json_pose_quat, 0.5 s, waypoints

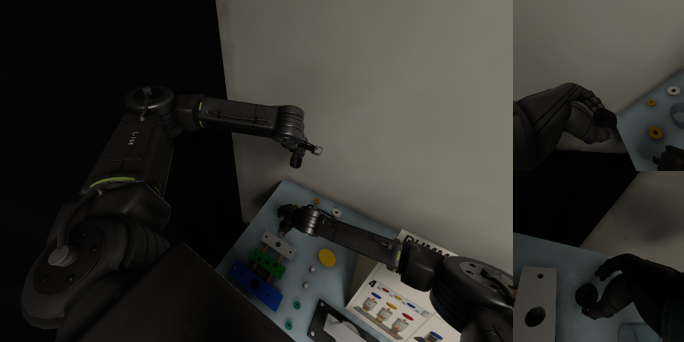R 440 141 45, -1 0 -100, 63 78 0, 52, tips 12 7 104, 20 72 105, 5 71 105, -8 34 56, -18 33 50. L 538 178 277, 1 -1 -100, -100 -7 -1, 31, tips 13 -16 104, 20 -59 105, 6 -60 105, -8 -34 48, -18 -34 43. Base. Head 35 46. Camera 120 48 658, 57 40 -72, 57 -82 0
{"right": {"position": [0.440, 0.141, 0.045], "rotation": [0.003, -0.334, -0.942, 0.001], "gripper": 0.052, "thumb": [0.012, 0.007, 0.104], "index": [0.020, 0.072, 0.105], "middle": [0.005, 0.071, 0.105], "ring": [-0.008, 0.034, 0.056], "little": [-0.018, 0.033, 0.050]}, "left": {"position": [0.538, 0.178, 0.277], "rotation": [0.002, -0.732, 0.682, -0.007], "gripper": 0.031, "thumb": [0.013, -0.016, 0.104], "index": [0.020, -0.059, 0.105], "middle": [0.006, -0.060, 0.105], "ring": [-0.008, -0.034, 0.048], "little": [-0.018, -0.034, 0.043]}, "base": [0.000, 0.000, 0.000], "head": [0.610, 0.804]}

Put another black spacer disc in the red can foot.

{"right": {"position": [0.440, 0.140, 0.045], "rotation": [0.003, -0.335, -0.942, 0.001], "index": [0.019, 0.072, 0.105], "middle": [0.005, 0.072, 0.105], "little": [-0.017, 0.033, 0.049]}, "left": {"position": [0.517, 0.184, 0.321], "rotation": [0.000, -0.763, 0.646, -0.001], "gripper": 0.016, "thumb": [0.014, -0.031, 0.101], "index": [0.019, -0.052, 0.104], "middle": [0.005, -0.052, 0.103], "ring": [-0.008, -0.035, 0.047], "little": [-0.018, -0.035, 0.043]}}
